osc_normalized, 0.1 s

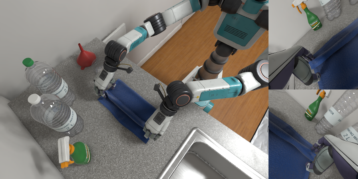R 763 -303 943, 0 0 -100, 100 -3 0, 46, tips 15 17 122, 21 78 123, 4 78 123, -13 78 120, -27 79 107. L 760 -26 944, 1 0 -100, -100 4 -1, 46, tips 15 -17 122, 21 -78 123, 4 -78 123, -12 -78 119, -28 -80 107. Camera 922 50 1617, -33 -34 -88, -66 75 -4

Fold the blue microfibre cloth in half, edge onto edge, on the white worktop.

[0.027, 0.007, -0.003, -0.011, -0.109, 0.000, 0.01, 0.000, 0.000, 0.000, 0.000, 0.000, 0.000, 0.000, 0.000, 0.000, 0.000, 0.000, 0.000, 0.000, 0.000, 0.000, 0.029, -0.011, 0.003, 0.002, -0.107, 0.015, 0.03, 0.000, 0.000, 0.000, 0.000, 0.000, 0.000, 0.000, 0.000, 0.000, 0.000, 0.000, 0.000, 0.000, 0.000, 0.000]
